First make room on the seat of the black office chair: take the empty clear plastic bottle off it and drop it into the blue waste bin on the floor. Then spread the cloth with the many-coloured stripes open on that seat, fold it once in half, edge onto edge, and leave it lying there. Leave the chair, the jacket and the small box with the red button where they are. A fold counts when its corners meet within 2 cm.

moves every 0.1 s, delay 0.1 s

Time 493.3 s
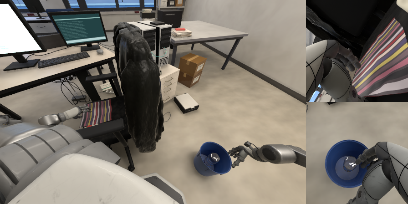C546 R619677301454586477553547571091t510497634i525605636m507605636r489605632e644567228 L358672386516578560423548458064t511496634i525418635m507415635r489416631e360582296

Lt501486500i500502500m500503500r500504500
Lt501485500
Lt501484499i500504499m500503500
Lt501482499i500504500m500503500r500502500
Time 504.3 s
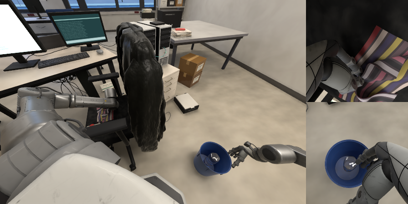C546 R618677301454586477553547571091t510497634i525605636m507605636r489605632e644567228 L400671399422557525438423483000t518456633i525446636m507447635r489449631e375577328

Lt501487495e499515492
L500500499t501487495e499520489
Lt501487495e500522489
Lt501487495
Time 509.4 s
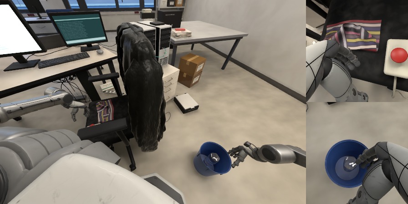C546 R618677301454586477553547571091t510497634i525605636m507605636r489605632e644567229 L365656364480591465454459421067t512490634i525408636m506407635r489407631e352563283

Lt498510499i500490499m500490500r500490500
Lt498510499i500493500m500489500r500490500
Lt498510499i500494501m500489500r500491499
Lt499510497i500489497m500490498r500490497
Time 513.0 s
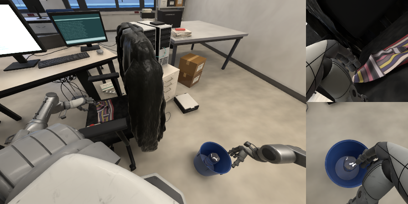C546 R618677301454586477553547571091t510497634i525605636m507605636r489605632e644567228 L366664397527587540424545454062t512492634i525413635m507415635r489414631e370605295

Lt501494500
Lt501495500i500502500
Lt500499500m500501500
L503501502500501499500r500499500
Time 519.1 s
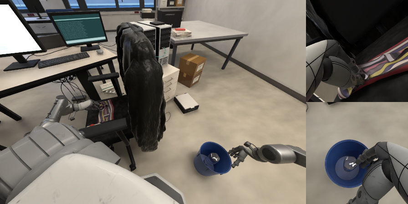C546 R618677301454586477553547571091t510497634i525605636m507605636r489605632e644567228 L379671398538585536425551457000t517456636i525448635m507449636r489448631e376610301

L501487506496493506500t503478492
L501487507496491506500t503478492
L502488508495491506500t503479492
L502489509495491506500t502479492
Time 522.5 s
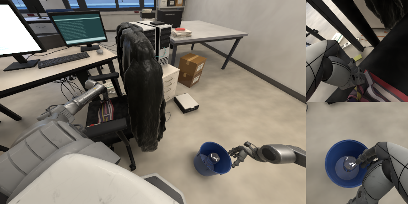C546 R618677301454586477553547571091t510497634i525605636m507605636r489605632e644567228 L387671429501599487507487401000t517456635i525448635m507449636r489448631e384602324

Lt502479492
Lt502479492
Lt502479492
Lt502479492
L500499500t502479492
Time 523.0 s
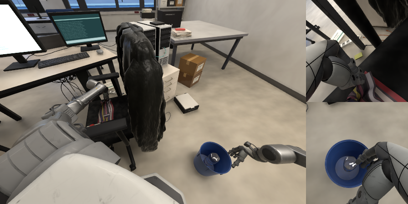C546 R618677301454586477553547571091t510497634i525605636m507605636r489605632e644567228 L387672430501599486510486401000t517456635i525448635m507449636r489448631e386602325

L497499502501498500500t502479492
L495498504503497500500t502479492
L494498505504497500500t502479492
L493499504503497500500t502479492
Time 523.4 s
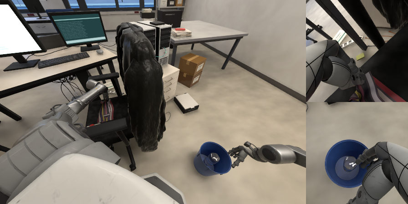C546 R618677301454586477553547571091t510497634i525605636m507605636r489605632e644567228 L385672432501599489512489401000t517456635i525448635m507449636r489448631e387603326

L494499505503497501500t502479492
L495498504503497501500t502479492
L497498502t502479492
Lt502479492
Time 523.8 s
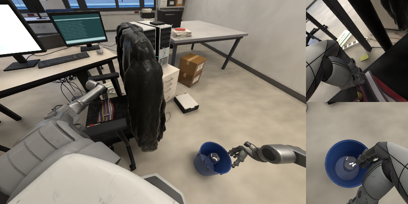C546 R618677301454586477553547571091t510497634i525605636m507605636r489605632e644567228 L383672434501600493517493402000t517455635i525448635m507449636r489448631e388603326

Lt502479492
Lt502479492
Lt502479492
L500499498t502479492
L501499496t502479492
L502500493t502479492
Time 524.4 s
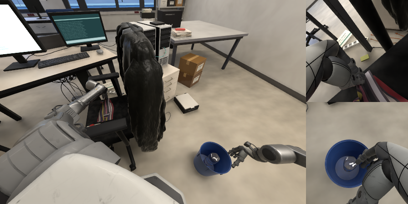C546 R618677301454586477553547571091t510497634i525605636m507605636r489605632e644567228 L383672434501600493517493402000t517455635i525448635m507449636r489448631e388604326

L502501492499500500500t502479492
L502501493t502480492m499504497
L502499496t501490496i500501500m500497499r499493501
Lt498508499i502487502m500485501r500485501
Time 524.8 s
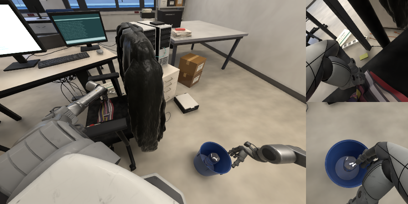C546 R618677301454586477553547571091t510497634i525605636m507605636r489605632e644567228 L384673431501600492517492402000t517455635i525448635m506449635r489448631e386604324

Lt497518499i500480501m500481501r500475502
Lt497519500i500480500m500485500r500483500
Li499487498m500488499r500492499
Lm500493500
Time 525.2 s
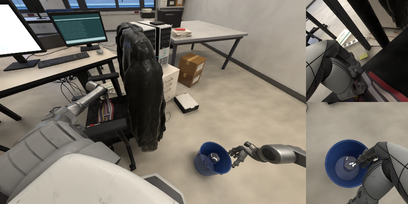C546 R618677301454586477553547571091t510497634i525605636m507605636r489605632e644567228 L384673431501600492517492402027t515472634i525428636m506430635r489424632e386604323

hold
hold
hold
L500497499
L499491498501502500500
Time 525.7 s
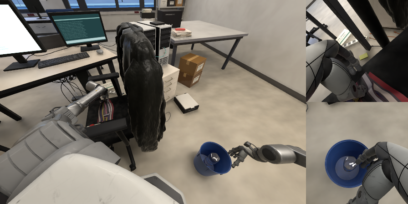C546 R618677301454586477553547571091t510497634i525605636m507605636r489605632e644567228 L384673431501600492517492402034t514474634i525425636m506424636r489424632e386604323

L498484496502504500500
L498477493503508500500
L498476490504512501500
L498480488504514501500
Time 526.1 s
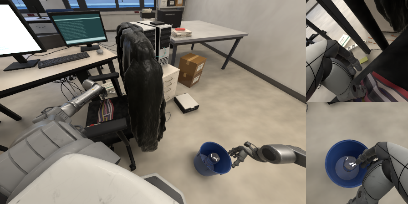C546 R618677301454586477553547571091t510497634i525605636m507605636r489605632e644567228 L383666430500600496508496400034t514474634i525424636m506424636r489424632e381601320

L499486487504516501500
L498489487504516501500
L498490486503515501500
L498491487503514501500
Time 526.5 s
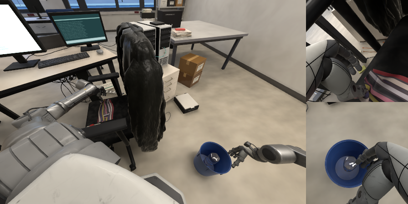C546 R618677301454586477553547571091t510497634i525605636m507605636r489605632e644567228 L382660424497600502485502401034t514474634i525424636m506424636r489424632e373595313

L499492490503512501500
L500495494501507501500
hold
hold
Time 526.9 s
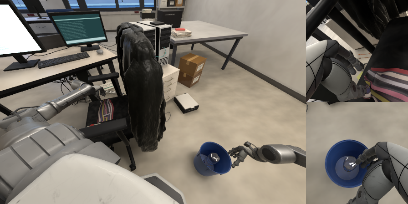C546 R618677301454586477553547571091t510497634i525605636m507605636r489605632e644567228 L382658421496600506471504404034t514474634i525424636m506424636r489424632e368591309

hold
L502502495505503498500r500499499
L504505492509507496500
L506509489512509495500t500503500i500496500m500497500r500496500
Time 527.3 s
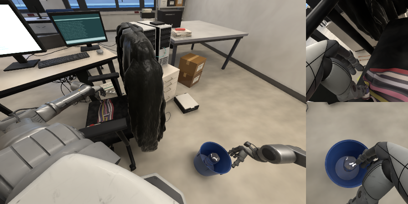C546 R618677301454586477553547571091t510497634i525605636m507605636r489605632e644567228 L382659420498599510467509406034t514475634i525424636m506424636r489424631e368591308

L507510488513509495500t500500499i500499500m500500499r500499500
L506513490512508495500t500503500i500497500m500497500r500497500
L504515493510507496500t499503500i500497500m500497500r500497500
L502516499506504498500e505509501
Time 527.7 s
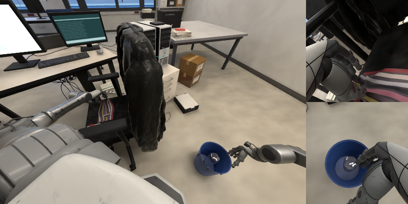C546 R618677301454586477553547571091t510497634i525605636m507605636r489605632e644567228 L385664417507596527457528414039t514477634i525421636m506422635r489421631e366595300

L499514504
L496508508
L495503510
L494500511500500500500
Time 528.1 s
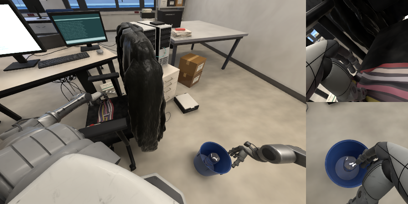C546 R618677301454586477553547571091t510497634i525605636m507605636r489605632e644567228 L385670420509595530455531416043t514479634i525419636m506420635r489419631e369599302

L493499511
L492498510
L492498509
L491499509
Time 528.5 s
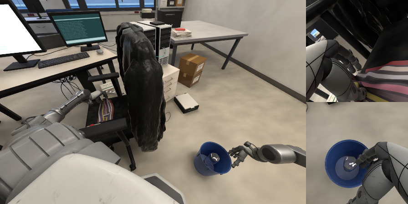C546 R618677301454586477553547571091t510497634i525605636m507605636r489605632e644567228 L382670424509595530455531416043t514479634i525419636m506420635r489419631e373601307

L490499509
L489500507
L489500506
L490499507
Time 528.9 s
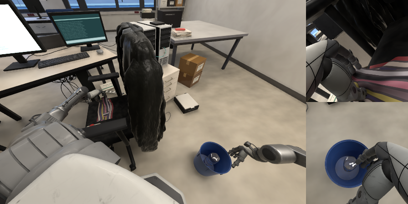C546 R618677301454586477553547571091t510497634i525605636m507605636r489605632e644567228 L377670428509595530455531416043t514479634i525419636m506420635r489419631e376602312

L490499507
L489499506
L488499504
L487497501
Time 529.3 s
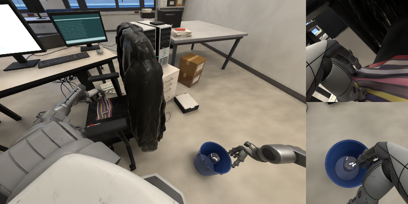C546 R618677301454586477553547571091t510497634i525605636m507605636r489605632e644567228 L372671432509595531455531416043t514479634i525419636m506420635r489419631e380602318

L485495497
L486493491500501500500
L488491486500502501500
L493489479499505501500
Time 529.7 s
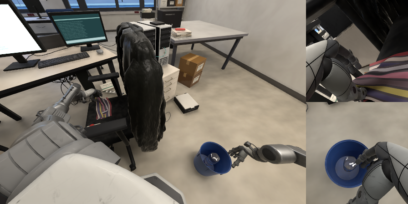C546 R618677301454586477553547571091t510497634i525605636m507605636r489605632e644567228 L367670430510595530455531417043t514479634i525419636m506420635r489419631e381601320

L498488474498507501500e480491478
L503487472498509502500
L508486471499511502500
L513485471500513502500
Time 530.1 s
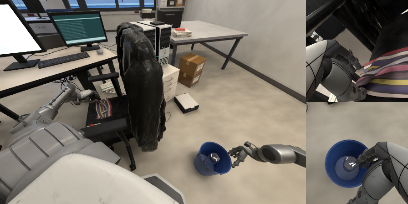C546 R618677301454586477553547571091t510497634i525605636m507605636r489605632e644567228 L366664418510596527444528422043t514479634i525419636m506420635r489419631e372597310

L516486472500515502500
L516487475500514503500
L514489479500512502500
L509493487500508501500
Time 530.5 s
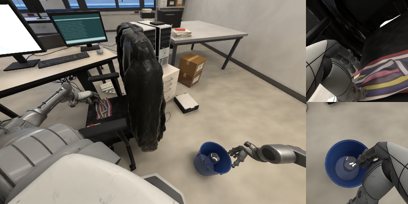C546 R618677301454586477553547571091t510497634i525605636m507605636r489605632e644567228 L372659407510596526428525435043t514479634i525419636m506420635r489419631e365594299

hold
hold
hold
L507501494498503501500t500501500m500499500
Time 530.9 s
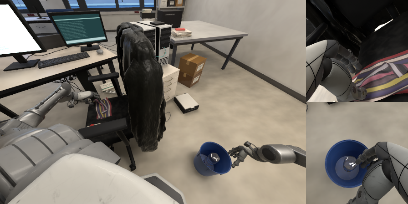C546 R618677301454586477553547571091t510497634i525605636m507605636r489605632e644567228 L374658405511596525425524438043t514479634i525419636m506420635r489419631e364593297

L514503487495507503500t499504500i500496500m500496500r500496500e497492502
L519504482494511504500t499508500i500493500m500492500r500493500e496489502
L522505480493512504500t498510500i500490500m500490500r500490500
L524505479492513505500
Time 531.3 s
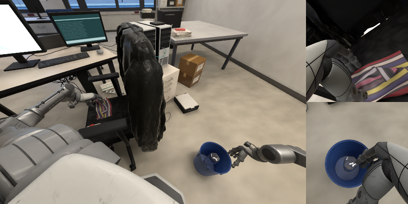C546 R618677301454586477553547571091t510497634i525605636m507605636r489605632e644567228 L380660399509598517417517446055t513485634i525414636m506413635r489413631e363590297

L524506479492513505500
L523508479492513505500
L522512480493512505500
L517518485494509503500
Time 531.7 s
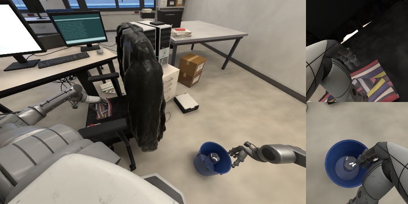C546 R618677301454586477553547571091t510497634i525605636m507605636r489605632e644567228 L390665390503600504407504462066t512490634i525408636m506408635r489408631e362587299

L512521490496506502500
L506519495
L503514498
L501507499
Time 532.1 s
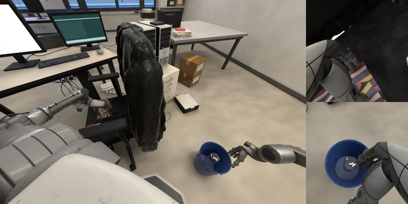C546 R618677301454586477553547571091t510497634i525605636m507605636r489605632e644567228 L394673386500600499405499469066t512490634i525408636m506408635r489408631e365591301

hold
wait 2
L500499499
L500500499
hold
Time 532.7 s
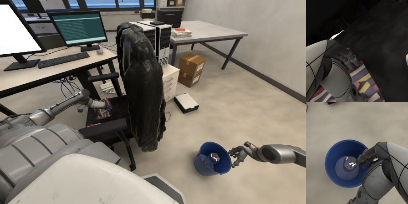C546 R618677301454586477553547571091t510497634i525605636m507605636r489605632e644567228 L394675386500600499405500469066t512490634i525408636m506408635r489408631e365592301

L500500499
L500500499
L501500500
L501500500
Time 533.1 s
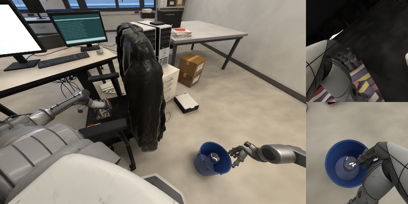C546 R618677301454586477553547571091t510497634i525605636m507605636r489605632e644567228 L394675386500600499405500469066t512490634i525408636m506408635r489408631e365593301

L500500498
L502500495i500500499
L504500492
L505500489
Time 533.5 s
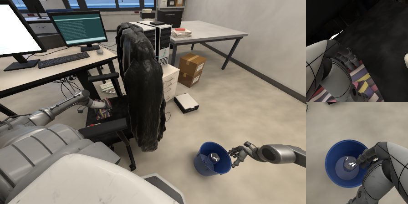C546 R618677301454586477553547571091t510497634i525605636m507605636r489605632e644567228 L395675385500600499405500469066t512490634i525409636m506409635r489408631e365593301

L506500488
L507500488m501499500
L506500487t500499499
L506500488
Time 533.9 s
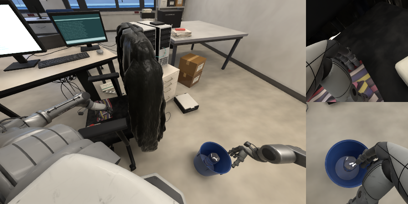C546 R618677301454586477553547571091t510497634i525605636m507605636r489605632e644567228 L398676380500600500405500469066t512490634i525409635m506409635r489408631e363592297

L506500488
L506500489m501499501
L505500490
L503500493
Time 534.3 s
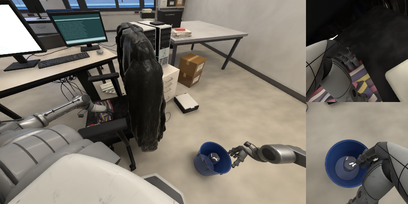C546 R618677301454586477553547571091t510497634i525605636m507605636r489605632e644567229 L400676376500600500405500469065t512489633i525409635m506408635r489408631e362591293

Lt500501501
hold
hold
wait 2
L500492498
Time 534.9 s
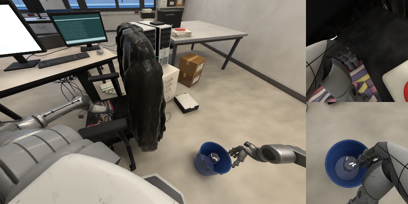C546 R618677301454586477553547571091t510497634i525605636m507605636r489605632e644567229 L400675375500600500405500469065t512490634i525409635m507408635r489408631e361591292

L500482499
L497472502500498500500m499500500
L492468505500494500500
L485474510500489500500
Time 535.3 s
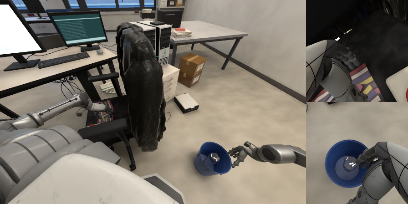C546 R618677301454586477553547571091t510497634i525605636m507605636r489605632e644567228 L400670375500600500405500469066t512490634i525409635m507408636r489408631e359586291

L478484515500484500500
L475490517500482500500
L475491517500482500500e498492501
L475491517501481500500e498492502
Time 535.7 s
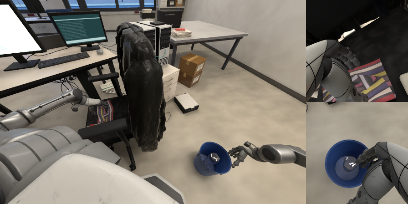C546 R618677301454586477553547571091t510497634i525605636m507605636r489605632e644567228 L391661381500600499415500448066t512490634i525409635m506408636r489408631e357582290

L475492516501481501500e498492501
L475492516500482501500e499493503
L475492516500482500500e499493504
L476492516501482500500
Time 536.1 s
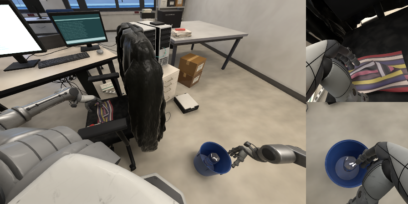C546 R618677301454586477553547571091t510497634i525605636m507605636r489605632e644567229 L380658389500600499433499426066t512490634i525409635m506408636r489408631e357578291

L475492516501482501500
L476491516501482501500
L478492515501484501500
L481494512501486501500
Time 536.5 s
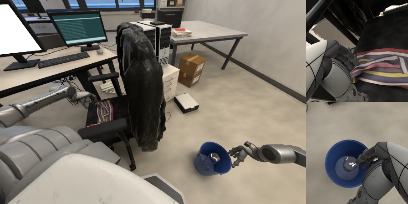C546 R618677301454586477553547571091t510497634i525605636m507605636r489605632e644567228 L370654396501600499455500411066t512490634i525409635m506408636r489408631e357575293

L486495510501489501500
L492496505500494501500
hold
hold
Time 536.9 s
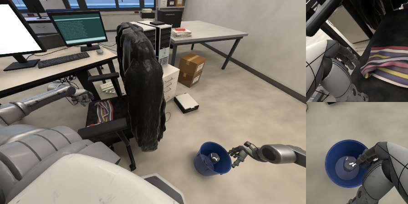C546 R618677301454586477553547571091t510497634i525605636m507605636r489605632e644567228 L363652401500600499470499404066t512490634i525409635m506408636r489408631e357574295

hold
hold
L501500502499496500500i500503501m500502500r500502500
L501501505498491499500t501496500i500506501m500505500r500505500
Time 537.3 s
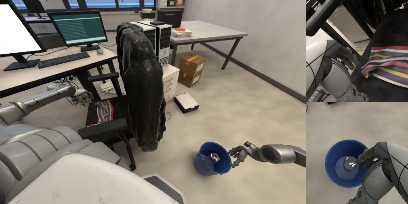C546 R618677301454586477553547571091t510497634i525605636m507605636r489605632e644567228 L363652401500600499471499404066t512490634i525409635m506408636r489408631e357574295

L501501509497488499500t501493499i500505500m500505499r500505500
L501502510495486500500t501497500i500505500m500506500r500505500
L501503511495484500500t501496500m500505500r500504500
L501503511495483499500i500502500m500501500
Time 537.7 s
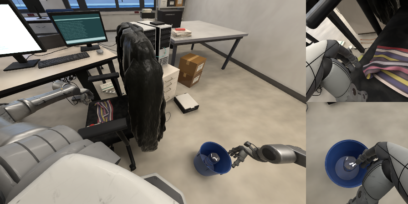C546 R618677301454586477553547571091t510497634i525605636m507605636r489605632e644567228 L363654405502600493491493401054t513485634i525415636m506415635r489414631e359575299

L501502511495484499500t501487498i500507499m500502499
L501502511495484500500t500499500i500501500m500501500
L501502511495483500500t500501500
L501503511495483500500t499504501i500497500
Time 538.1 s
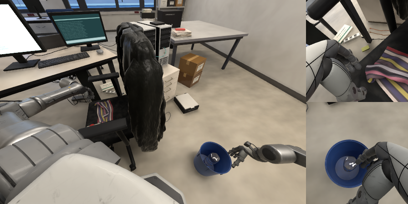C546 R618677301454586477553547571091t510497634i525605636m507605636r489605632e644567228 L364655409506599486513486402043t514477633i525420635m506417635r489416631e362578306

L501503511495484499500
L501503510495484499500
L501503510495484500500
L500504511495485500500
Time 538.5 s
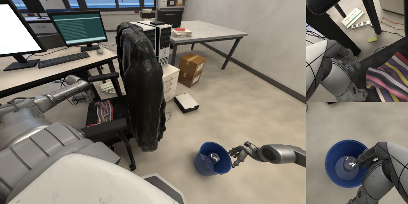C546 R618677301454586477553547571091t510497634i525605636m507605636r489605632e644567228 L364657414512597480537477410048t513481634i525417635m506417635r489416631e368582314

L501512512496487500500
L501520512497489500500
L501521508
L501516505500498501500
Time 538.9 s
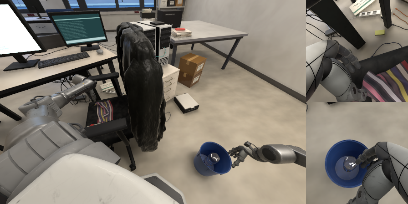C546 R618677301454586477553547571091t510497634i525605636m507605636r489605632e644567228 L365664420518596476555470422048t513481634i525417635m506417635r489416631e376588324

L500508502
hold
hold
hold
L498499494498499498500t500503500i500497500m500497500r500497500
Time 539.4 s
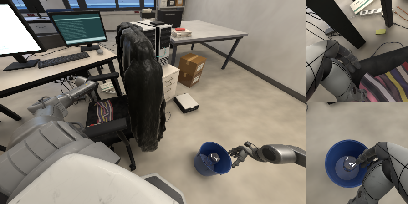C546 R618677301454586477553547571091t510497634i525605636m507605636r489605632e644567228 L365668421517596476556471422048t513481634i525417635m506417635r489416631e380591326

L495500490496497497500t499506500i500493500m500493500r500494500
L494500488495496496500t499509500i500491500m500491500r500491500
L495500488495497496500t499508500i500493500m500493500r500493500
L498501489496497497500i500496500
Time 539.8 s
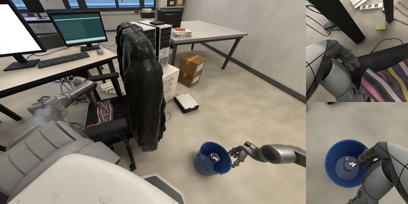C546 R618677301454586477553547571091t510497634i525605636m507605636r489605632e644567228 L363668418522594472558465426061t512487634i525410635m506410635r489410631e380590327

L500503490497498498500
L504505492
L506505493
L508502493
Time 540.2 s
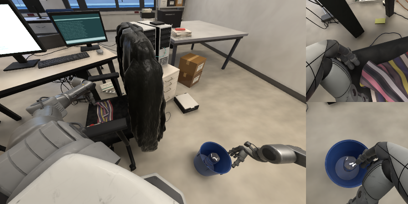C546 R618677301454586477553547571091t510497634i525605636m507605636r489605632e644567228 L363670414526591469558460429069t512492634i525407635m506407635r489406631e379591325

L509499493
L509498493
L509499493e495497496
L510498494
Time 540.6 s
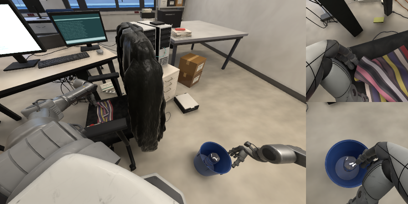C546 R618677301454586477553547571091t510497634i525605636m507605636r489605632e644567228 L367671411526592469558460429069t512492634i525407635m506407635r489406631e376591322

L509497494
L506493496
L503490498
L501489499
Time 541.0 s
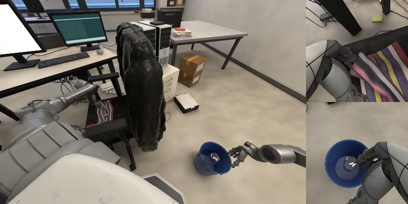C546 R618677301454586477553547571091t510497634i525605636m507605636r489605632e644567228 L371670409526592469558460429069t512492634i525407635m506407635r489406631e374590320

L500489499
L500492500
hold
hold
